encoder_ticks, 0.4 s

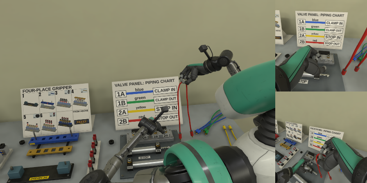R joints 59 21 -22 107 48 -91 63, 540 -47 1237, 6 66 -74, 100 -9 0, 0, tips 17 36 107, 19 52 108, 7 44 65, -10 42 58, -22 41 53. L joints 53 48 -61 110 41 -49 81, 539 61 998, 10 -60 -80, -99 -13 -3, 13, tips 15 -27 124, 15 -67 125, 6 -43 74, -10 -40 66, -22 -39 59. Torso joints 325. Base. Camera -272 415 1673, 85 -26 -45, -32 -95 -6
2718,2287,1796,3262,2599,1009,2769,0,17,36,107,19,52,108,7,44,65,-10,42,58,-22,41,53,2646,2597,1359,3297,2512,1491,2971,13,15,-27,124,15,-67,125,6,-43,74,-10,-40,66,-22,-39,59,325,0,0,2048

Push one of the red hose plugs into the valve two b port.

2670,2337,1852,3348,2643,973,2774,0,18,42,104,20,47,105,7,44,65,-10,42,58,-21,41,53,2597,2597,1371,3375,2406,1430,3091,13,15,-27,124,15,-67,125,6,-43,74,-10,-40,66,-21,-39,59,325,0,0,2048
